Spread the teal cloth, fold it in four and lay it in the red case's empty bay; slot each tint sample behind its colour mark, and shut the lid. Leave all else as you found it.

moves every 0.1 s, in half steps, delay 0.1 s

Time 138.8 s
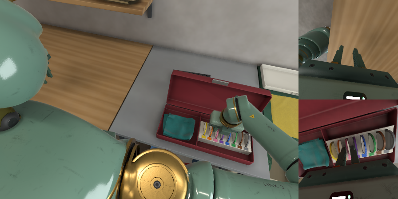C552 R578662337506598519595500470015e587588259 L392637386500600500524500597030e333593345

R500448500
R499432508503500499500
R498424518507500498500
R494412542516500495500
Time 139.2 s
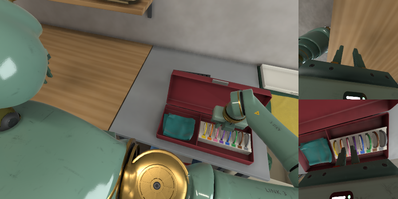C552 R578653338506598520595500470015e587588257 L392637386500600500524500597030e333593345

R491406564526500492500
R490400575531500489500
R490402575531500489500
R490412566528500493500
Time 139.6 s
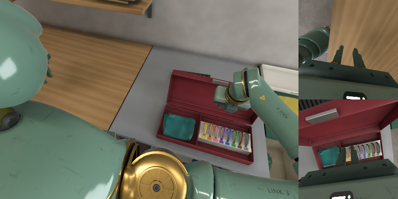C552 R576632351512592536595500470015e587585261 L392637386500600500524500597030e333593345

R493424557525500494500
R495444540519500494500
R495464526512500496500
R497482514507500498500
